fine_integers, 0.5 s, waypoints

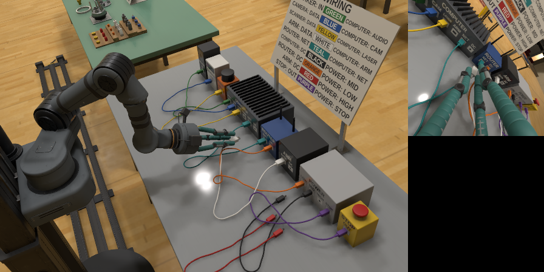R 618 -46 86, 91 -3 -42, 42 -1 91, 21. Base. Camera 241 -908 963, 23 70 -67, 90 -42 -12
61792,-4629,8621,15383,14986,9489,2149,0,0,0

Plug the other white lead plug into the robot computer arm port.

65190,5635,7552,15454,14837,9406,964,-3,-12,0
